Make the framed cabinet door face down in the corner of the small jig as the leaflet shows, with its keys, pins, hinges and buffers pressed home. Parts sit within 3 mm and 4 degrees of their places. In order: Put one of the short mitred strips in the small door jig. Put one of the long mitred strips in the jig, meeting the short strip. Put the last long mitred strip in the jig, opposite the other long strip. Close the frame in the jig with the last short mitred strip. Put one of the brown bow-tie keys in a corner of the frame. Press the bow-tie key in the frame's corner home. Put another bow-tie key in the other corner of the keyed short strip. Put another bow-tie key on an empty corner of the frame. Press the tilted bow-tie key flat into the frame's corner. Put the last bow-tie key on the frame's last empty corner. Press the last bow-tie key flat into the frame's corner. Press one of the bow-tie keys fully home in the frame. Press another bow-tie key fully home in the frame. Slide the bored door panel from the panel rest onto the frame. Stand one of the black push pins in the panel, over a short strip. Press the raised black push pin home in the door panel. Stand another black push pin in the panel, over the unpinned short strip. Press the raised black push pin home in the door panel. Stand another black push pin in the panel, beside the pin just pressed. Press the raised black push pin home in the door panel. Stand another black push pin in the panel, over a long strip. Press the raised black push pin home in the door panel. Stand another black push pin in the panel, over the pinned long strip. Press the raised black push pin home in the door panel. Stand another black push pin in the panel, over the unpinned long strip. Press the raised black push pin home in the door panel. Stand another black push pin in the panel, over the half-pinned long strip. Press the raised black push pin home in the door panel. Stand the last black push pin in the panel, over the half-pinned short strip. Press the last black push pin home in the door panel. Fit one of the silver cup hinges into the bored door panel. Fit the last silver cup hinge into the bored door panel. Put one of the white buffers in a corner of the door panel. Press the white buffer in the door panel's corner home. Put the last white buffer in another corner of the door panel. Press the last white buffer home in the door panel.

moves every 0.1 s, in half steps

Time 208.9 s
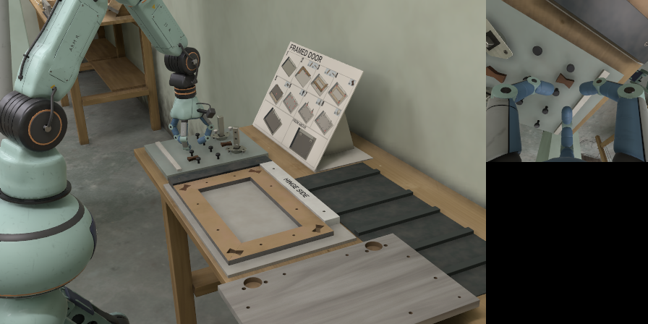C523 R452658648500600500407500463043t500470633i525514633m475515633e417529604

hold
hold
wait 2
R500504500
R500510500
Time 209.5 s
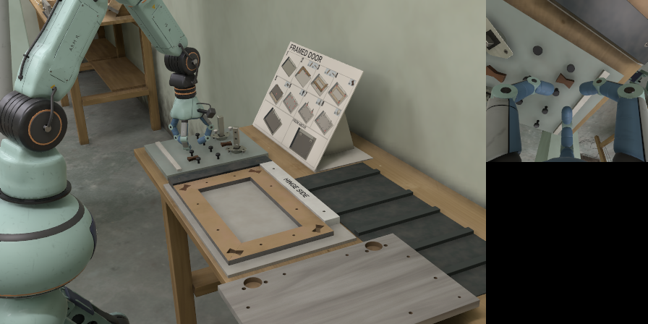C523 R452658648500600500408500462043t500470633i525514633m475515633e417529604

R500512500
R502512500
R502512500
R500512500
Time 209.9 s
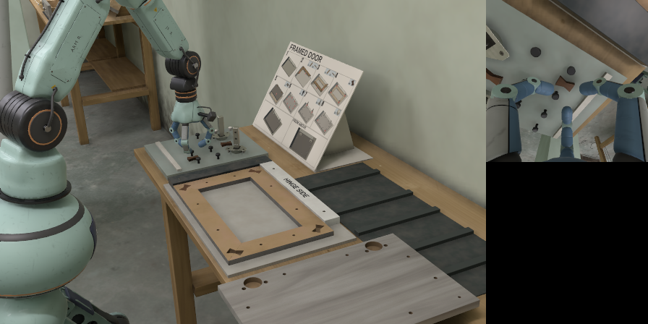C523 R452661648500600500408500462043t500470633i525514633m475515633e418531605

R500512500
R500512500
R500510500
R500512498
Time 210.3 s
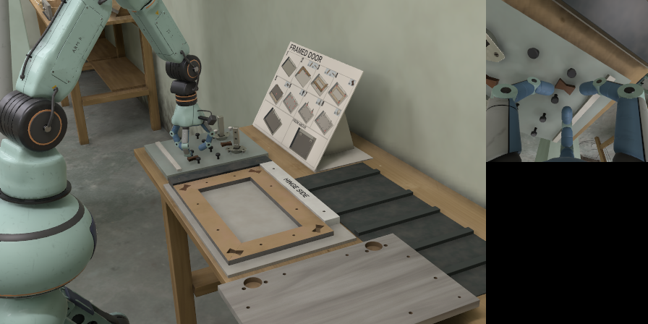C523 R452663648500600500408500462043t500470633i525514633m475515633e419532606

R500512498500502500500
R500510500
R500510500
R500510500
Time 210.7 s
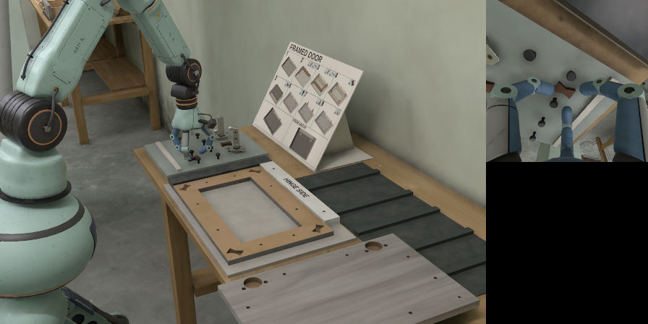C523 R452666648500600500407500463043t500470633i525514633m475515633e420533607

R500508500
R500506500
hold
hold
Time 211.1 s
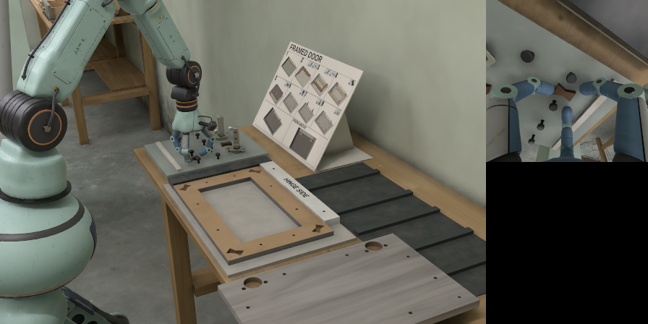C523 R452667648500600500407500463043t500470633i525514633m475515633e421534608

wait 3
R500502500
R500504500
R500504500
R500504502
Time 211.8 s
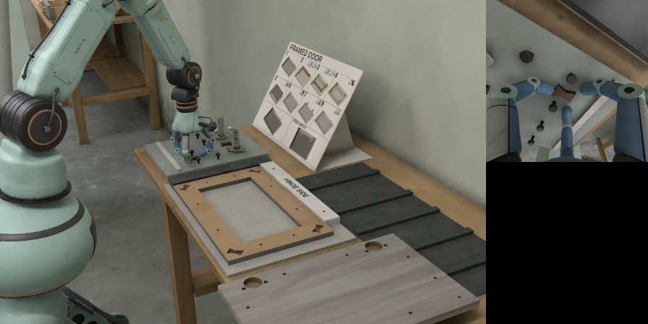C523 R452668648500600500407500463043t500470633i525514633m475515633e421534608

R500504502
R500504500
R500504498
R500506500
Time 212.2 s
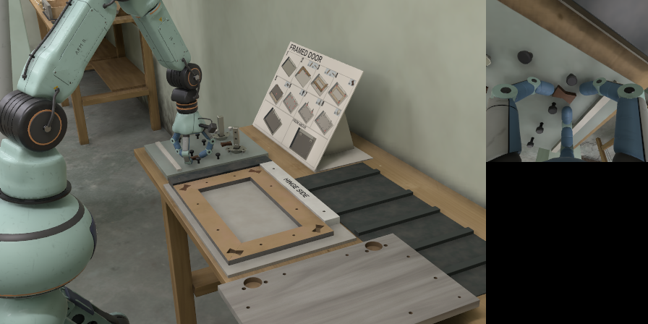C523 R452669648500600500407500463043t500470633i525514633m475515633e422535608

hold
R500504502
R500504500
R500500500
Rm499500500
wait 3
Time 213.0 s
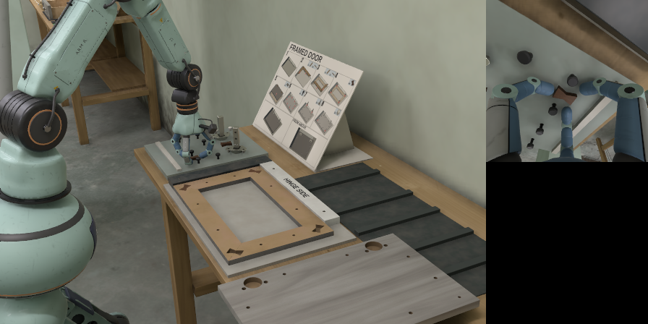C523 R452670648500600500407500463043t500470633i526514633m474514633e422535609

hold
Rt500506500i495498500m505498500
hold
Rt500505500i495498500m505498500
Rt500503500i495497500m505497500
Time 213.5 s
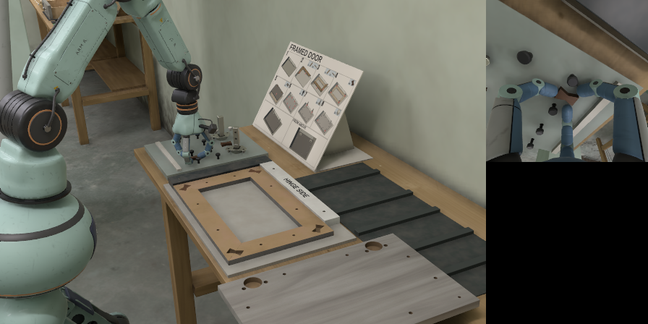C523 R452670648500600500407500463032t500476633i521512633m479512633e422535609

Rt500503500i495497500m505497500
Rt500503500i495497500m505497500
Rt500503500i495497500m505497500
Rt500504500i495497500m505497500
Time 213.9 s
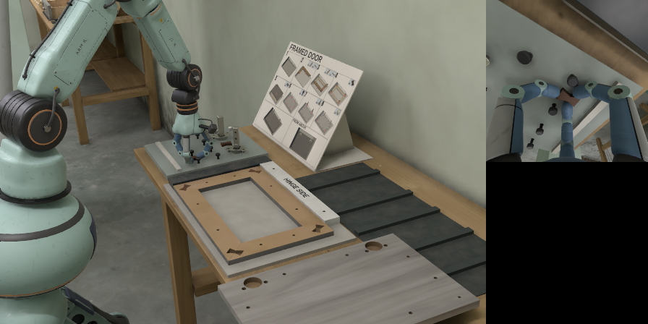C523 R452670648500600500407500463022t500479633i516509633m484509633e422535609

Rt500504500i495497500m505497500
Rt500504500i495497500m505497500
Rt500504499i495497499m505497499
Rt500505500i500500499m500500499
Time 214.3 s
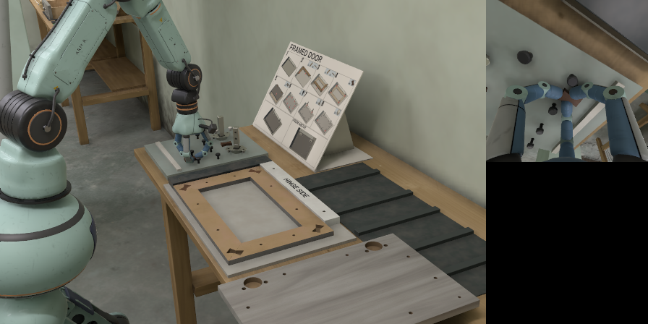C523 R452669648500600500407500463013t500484633i512506634m488506634e422535609

Rt500501499i497499498m503499498
Rt500502498i494497496m506497496
Ri493496496m507496496
Ri494497496m506497496
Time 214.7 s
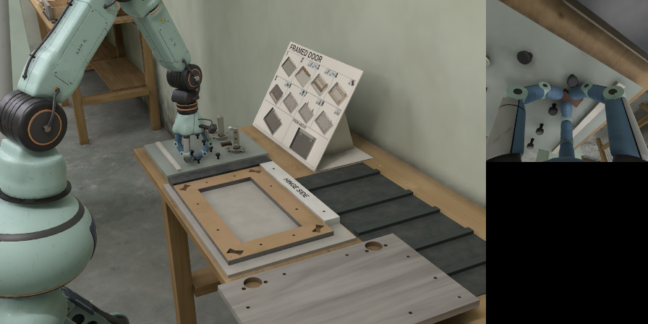C523 R452670648500600500407500463011t500485632i511505633m488506633e422535609

hold
Ri494499497m506499497
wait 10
R500496500
R500492500
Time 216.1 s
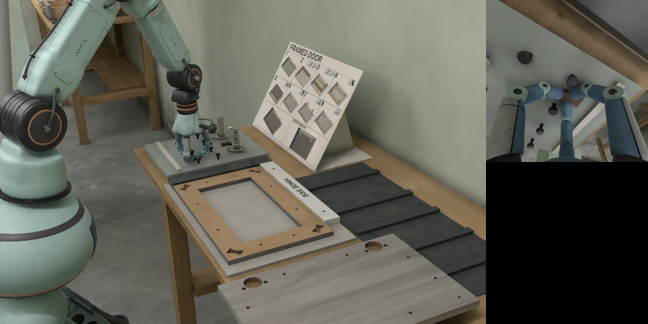C523 R452670648500600500407500463012t500485632i511506633m488506633e422535609

R500488500
R500486500
R500484500
R500484500
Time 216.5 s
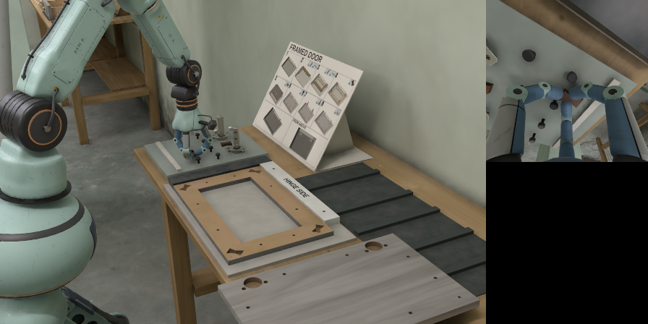C523 R452666648500600500407500463012t500485632i511506633m488506633e421534607

R500482500
R502482500
R502486500
R500490500
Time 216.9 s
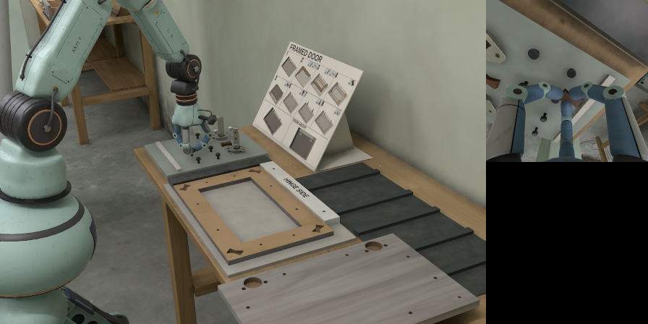C523 R452663648500600500407500463012t500485632i511506633m488506633e419532606

R500492500
R500492502
hold
hold
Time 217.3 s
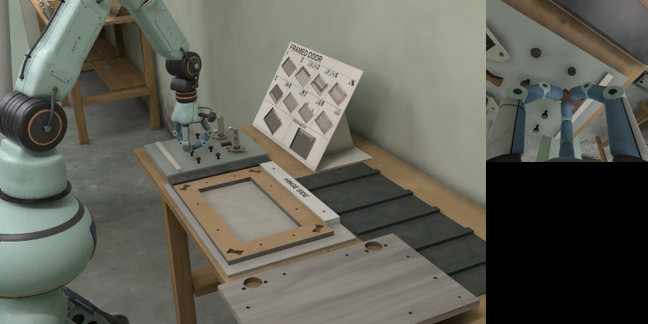C523 R452661648500600500407500463012t500485632i511506633m488506633e418531605

hold
R507494488500504500500
R514486474500512500500
R525478459500518500500
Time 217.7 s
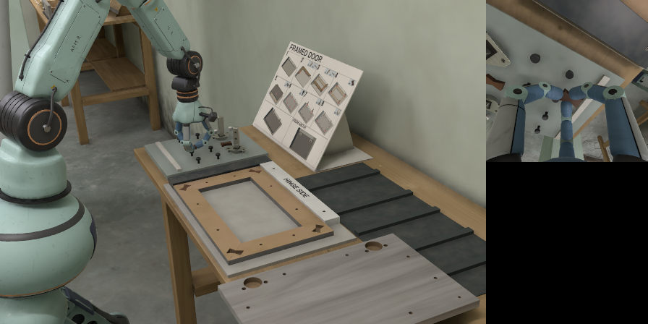C523 R454660645500600500406500466012t500485632i511506633m488506633e418530603

R534474448500524500500
R537480443500530500500
R537488443500532500500
R540494445500532500500
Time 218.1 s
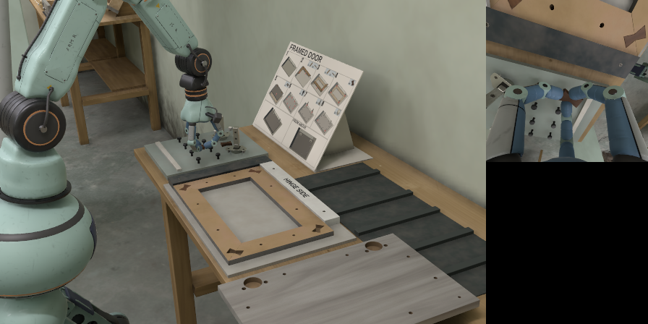C523 R462656634500600501401500487012t500485632i511506633m488506633e419527596

R542498444498536500500
R544498444498536499500
R544496444500536498500
R544494444500536500500
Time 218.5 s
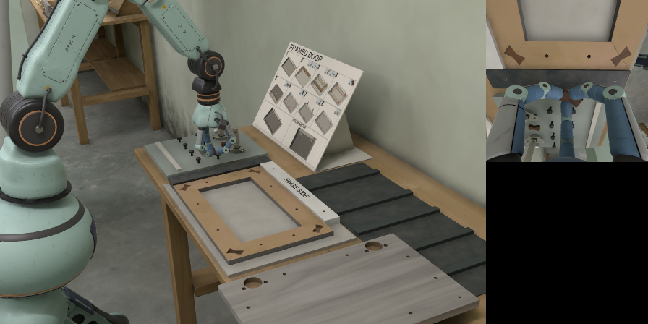C523 R471655621500600501401500514012t500485632i511506633m488506633e422527591

R546494445498536500500
R544496446498536500500
R544498446500536498500
R542498446500536498500
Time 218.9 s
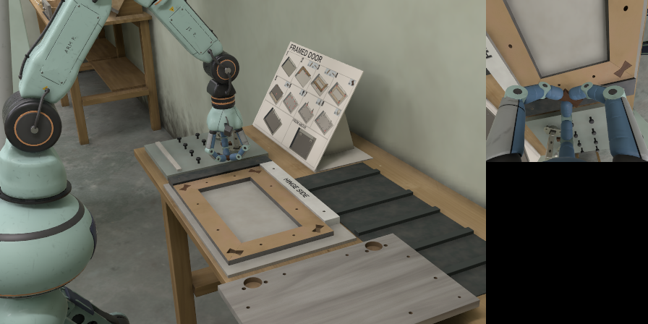C523 R481654609500600501409500541011t500485632i511506633m488506633e426528586

R542498444498534500500
R544500444498534500500
R545500443500536500500
R544500444500536500500t500501499i493500496m507499496
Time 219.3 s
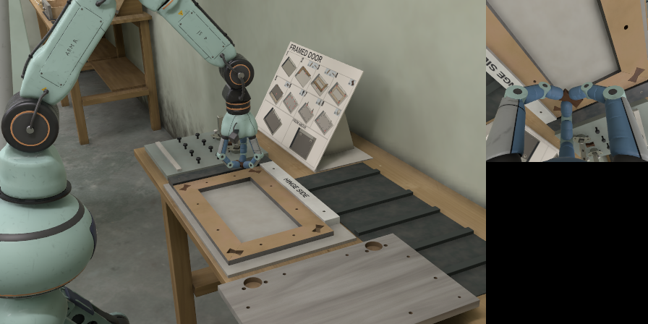C523 R491654597499600501423499564011t500485632i511506633m488506633e431530582

R542500444498536499500
R542500444498536499500
R542498444500536498500
R541500442500536498500
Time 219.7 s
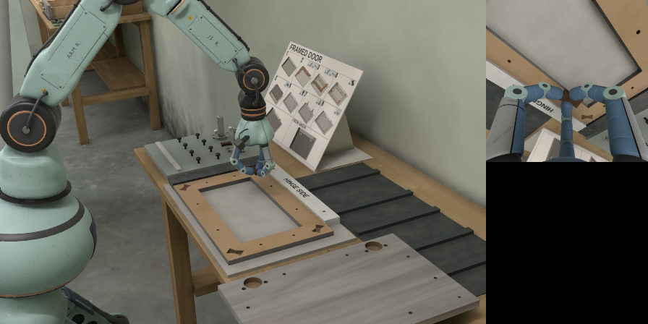C523 R500653585500600500443500582012t500484632i511506633m488506633e435533577

R541502442498536499500
R539502443496536499500
R536504446496534499500
R536504446498536499500
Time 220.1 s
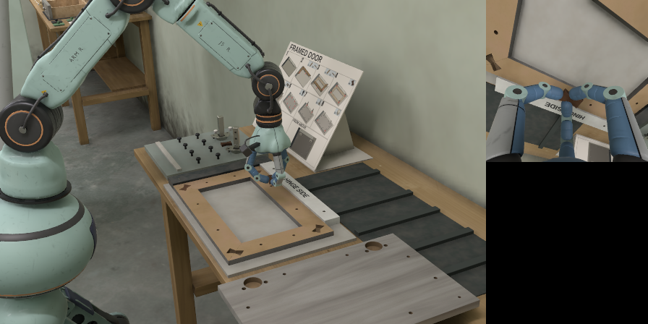C523 R508654572500600498467502594012t500484632i511506633m488506633e440537572

R534506446498536500500
R536506446496536499500
R536506446496536499500
R534506446498534499500
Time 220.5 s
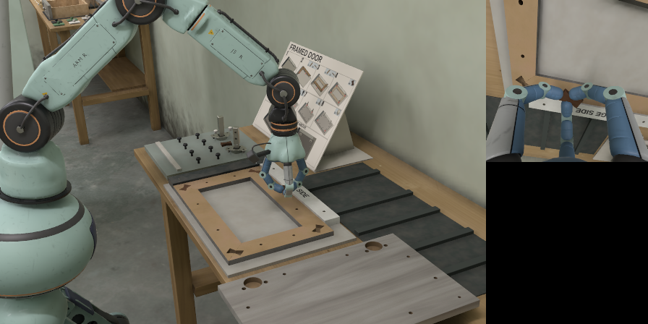C523 R516655560500600496494504600012t500484632i511506633m489506633e446542567

R534506446498534499500
R533508444496536499500
R533508444496536499500
R530506449498532499500
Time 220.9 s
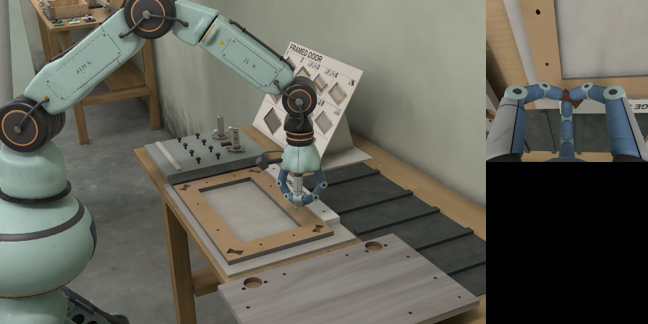C523 R524657548499600494521506597012t500484632i511506633m489506633e451549562

R527506458498526499500i494499496
R519506470498520499500
R514504482498514499500t500501500
R508502490
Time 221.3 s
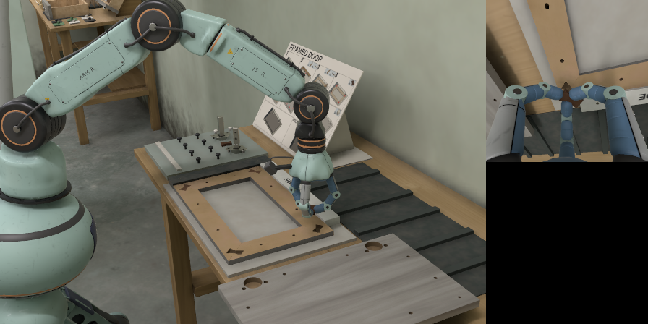C523 R528658541498600493537507593012t500484632i511506633m489506633e454553558

R501502496500502500500
R500500500
hold
hold
Rt500501499
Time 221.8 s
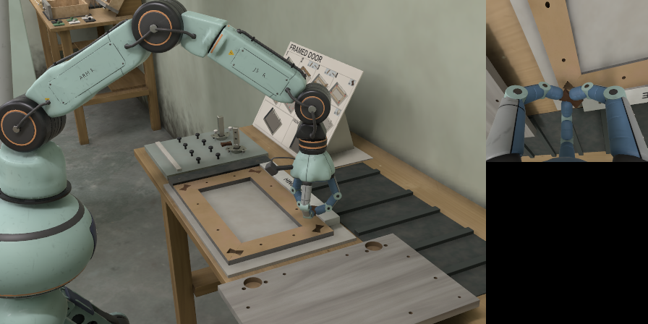C523 R528658540498600493538507592012t500484632i511506633m489506633e454554558

hold
hold
hold
hold
R500504500
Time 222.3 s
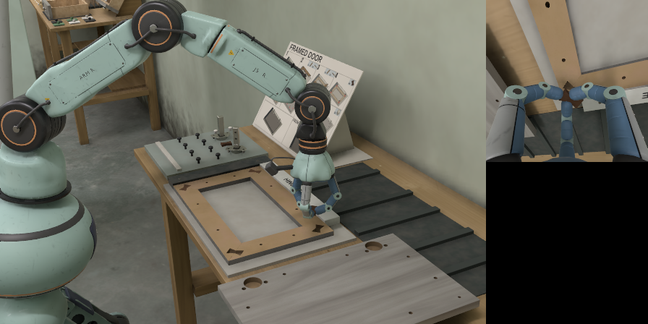C523 R528658540498600493538507592012t500484632i511506633m489506633e454554558

R502508501
R502512501
R502512501
R502510501
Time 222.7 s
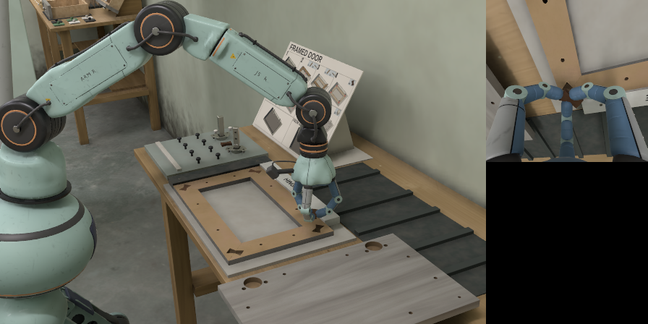C523 R529660541498600493538507592012t500484632i511506633m489506633e455555558

R502510501
R502512501
R502512501
R502512501500502500500
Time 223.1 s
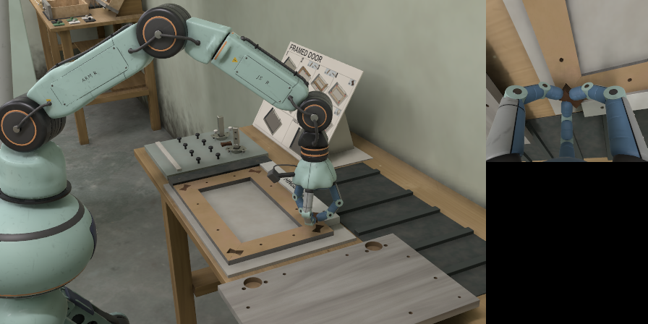C523 R529663541498600493538507592012t500484632i511506633m489506633e456557558

R502512500
R504510499
R504510501
R502510501
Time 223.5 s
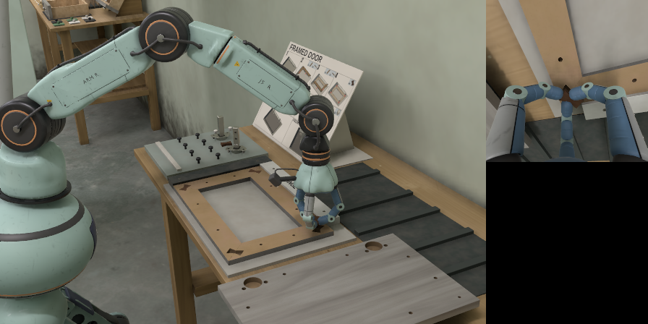C523 R530665541498600493538507592012t500484632i511506633m489506633e457559558

R502510500
R502510500i494499497
R502510501
R502508501
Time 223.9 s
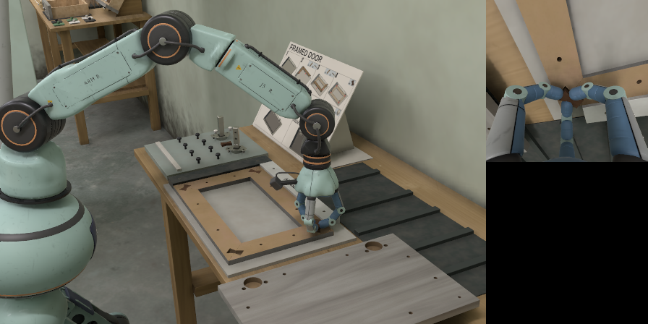C523 R531667541498600493538507592012t500484632i511506633m489506633e458560558

hold
hold
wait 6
R500500500502500501500
R500502498
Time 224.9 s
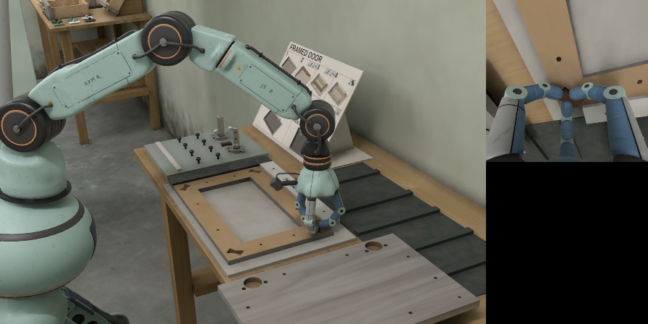C523 R531668541498600494538506592012t500484632i511506633m489506633e458561558

R500502498503498503500
R502502500505498503500
hold
R500500498502500501500
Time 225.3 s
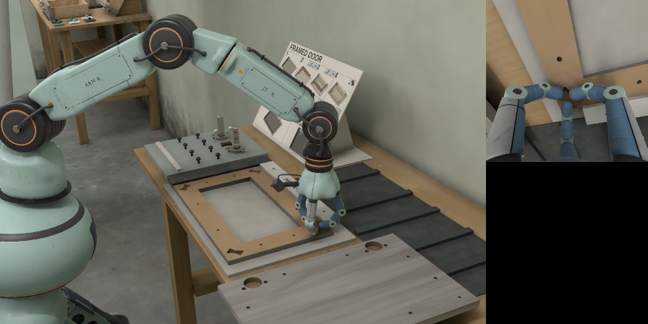C523 R531668541496600496537505593012t500484632i511506633m489506633e459562557

hold
hold
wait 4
R500502500
hold
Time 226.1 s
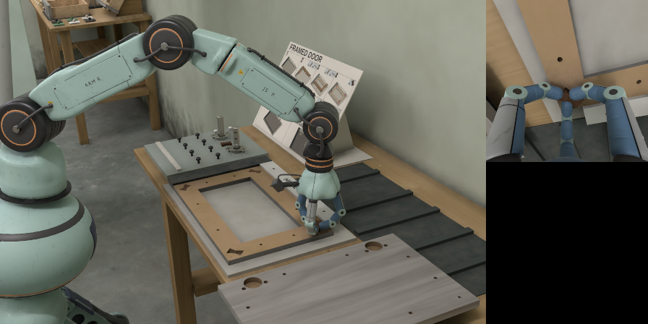C523 R531668541495600497537504593012t500484632i511506633m489506633e459563557

R500502500
R500502500
hold
R500502500
hold
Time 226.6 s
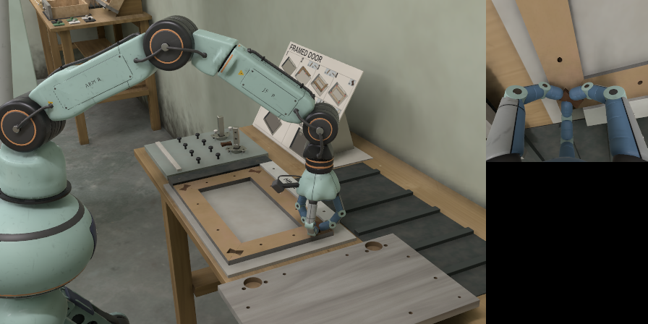C523 R531669541495600497537504593012t500484632i511506633m489506633e459563557

R500502500
hold
R500502500
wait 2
R500500500
Rm506499497
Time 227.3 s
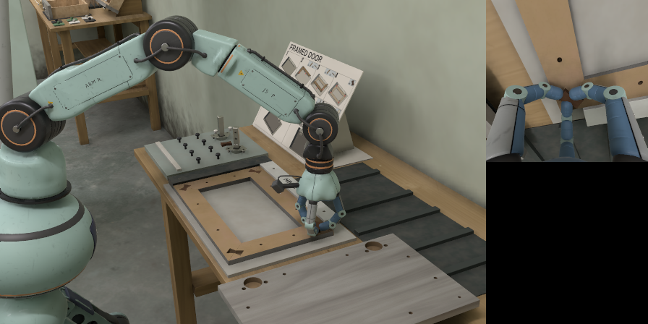C523 R531669541496600497537504593012t500484632i511506633m489506632e459563557

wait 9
Ri496499498m504500498
Rt500501500i499500500m501500500
Rt500498500i501501500m499501500
Rt500496500i503502500m497502500
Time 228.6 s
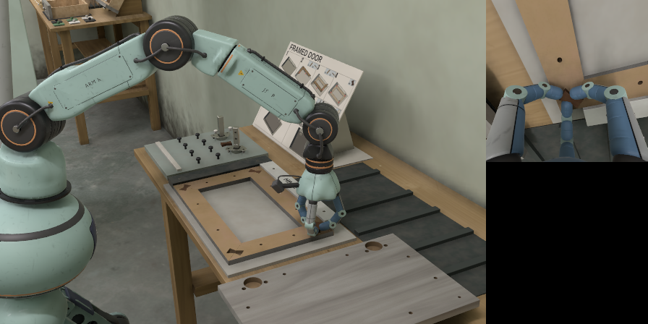C523 R531669541496600497537504593013t500484632i512506633m488506633e459563557

Rt500495500i504502500m496502500
Rt500498500
Ri502501500m497502500
hold
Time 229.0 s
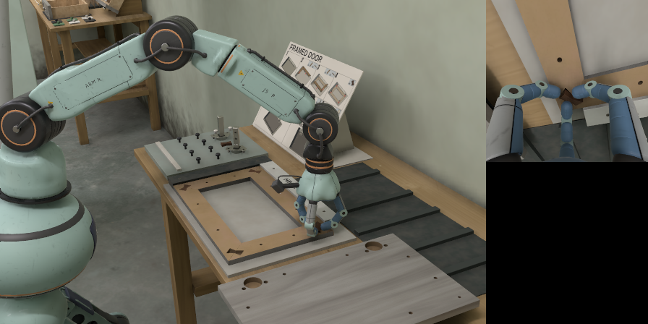C523 R531669541496600497537504593021t500480632i516508633m485509632e459563557

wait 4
Rm500500501
hold
hold
R500496500
R500490500
R500488500i501501500m499501500
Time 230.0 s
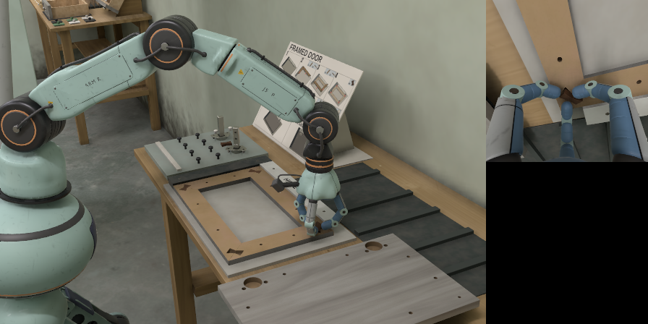C523 R531668541496600497537504593021t500481632i516509633m484509633e459562557

R500488500
R500492500
Ri501501500
hold
hold
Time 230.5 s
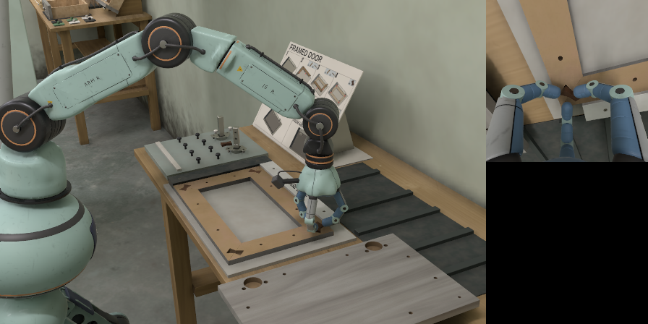C523 R531666541496600497537504593023t500481632i517510633m483510633e459562557

R502500500
R506500499501500498500
R507500496501498496500
R507498496503498495500
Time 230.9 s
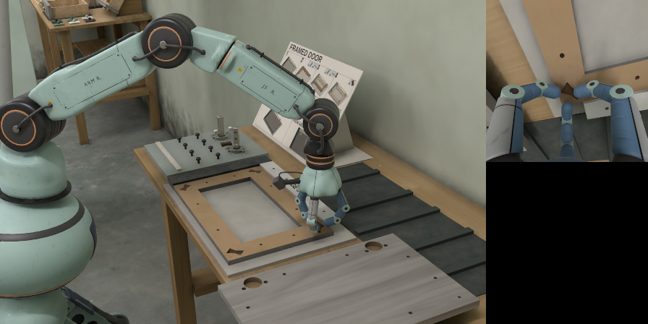C523 R532666540497600498537503593024t500481632i517510633m483510633e459562556

R508498498
R508498498503500497500
R508500498
R505500497501500498500
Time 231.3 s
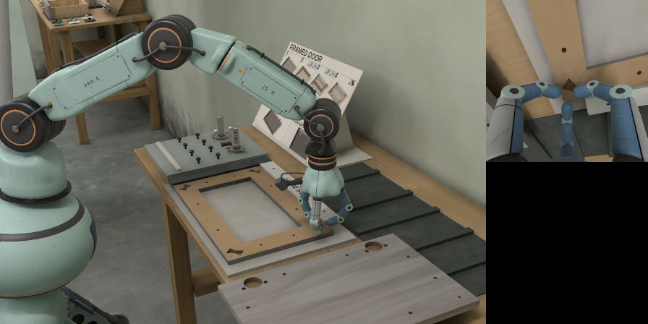C523 R534666540499600500537500593024t500481632i517510633m483510633e459562555

hold
hold
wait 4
R500502500
hold
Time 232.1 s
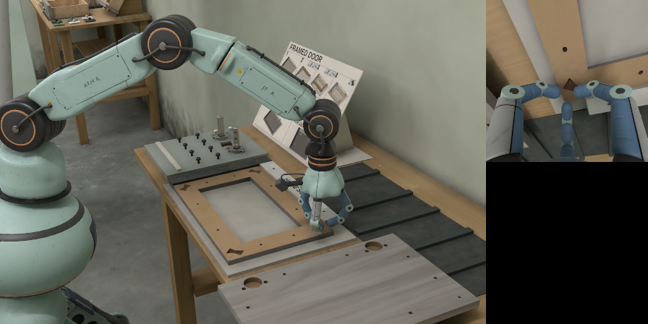C523 R534666540500600500537500593024t500481632i517510633m483510633e459562555

R500502500
R500502500
R500504500
hold
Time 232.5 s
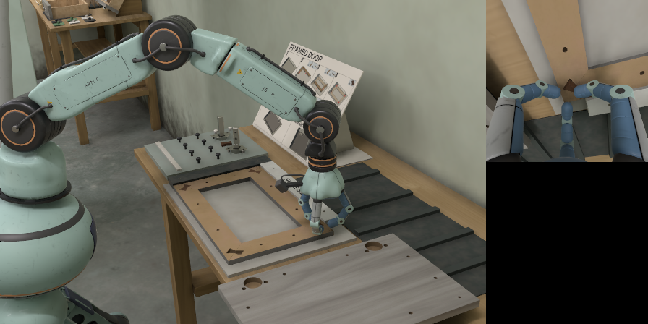C523 R534667540500600500537500593024t500481632i517510633m483510633e459562555

R500502500
R500502500
hold
R500502500
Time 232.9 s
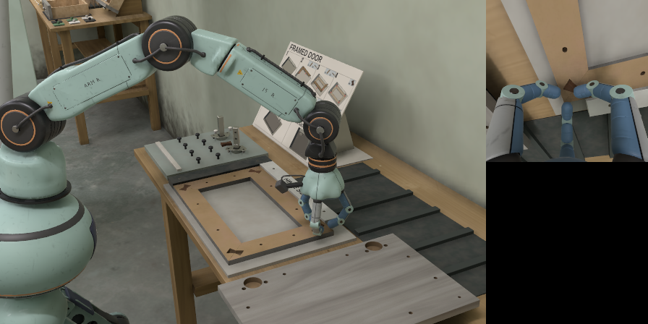C523 R534667540500600500537500593023t500481632i517510633m483510633e459563555

hold
R498504500
hold
R500504500
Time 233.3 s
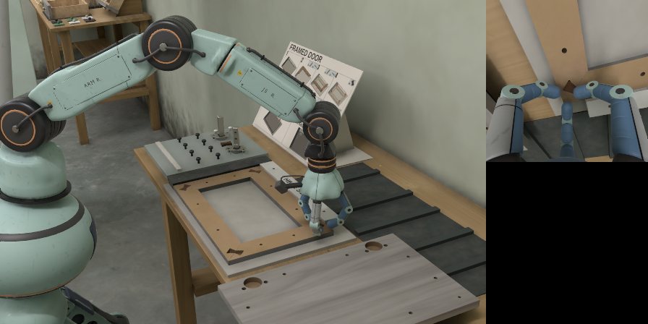C523 R534667540500600500537500593023t500481632i516510632m483510633e459563555

R500506500
R500500500
hold
hold
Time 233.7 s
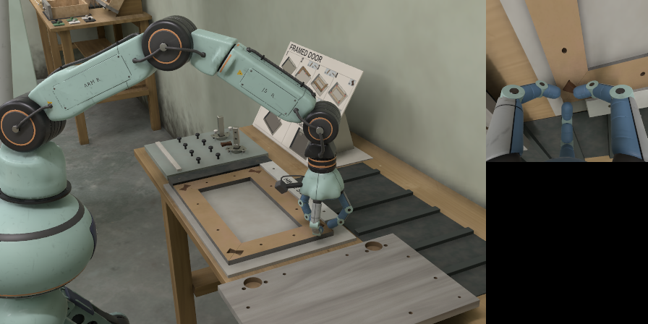C523 R534667540500600500537500593023t500481632i517510632m483510633e459563555

Ri501500502
hold
hold
hold
